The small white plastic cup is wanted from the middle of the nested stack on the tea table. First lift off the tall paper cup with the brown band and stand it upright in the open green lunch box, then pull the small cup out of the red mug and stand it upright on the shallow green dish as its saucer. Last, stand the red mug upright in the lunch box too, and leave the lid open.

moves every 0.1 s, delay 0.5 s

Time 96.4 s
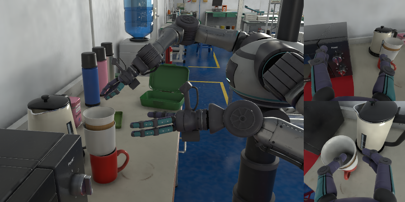C520 R466566439427560467464507593026t500481596i508518597m492518597e529526495 L496551365404515525527515595083t500550596i508451597m492451597e588559337

R498505499
hold
hold
R500499500i500499500m500499500
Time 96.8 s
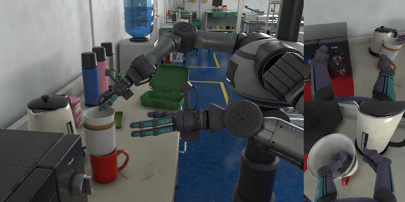C520 R461573437427560467464507593026t500481596i508518597m492518597e528531491 L496551365404515525527515595083t500550596i508451597m492451597e588559337

R500500500t500504500i500496500m500496500
Rt500505500i500495500m500495500
Rt500505500i500495500m500495500
R500500500t500505500i500495500m500495500
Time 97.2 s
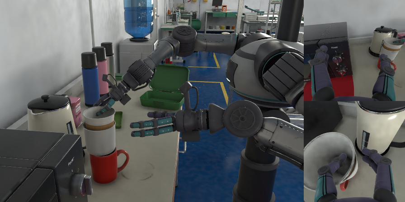C520 R460576436427560467464507593026t500481596i508518597m492518597e527533489 L496551365404515525527515595083t500550596i508451597m492451597e588559337

Rt500505500i500495500m500495500
Rt500505500i500495500m500495500
Rt500505500i500495500m500495500
Rt500505500i500495500m500495500
Rt500505500i500495500m500495500
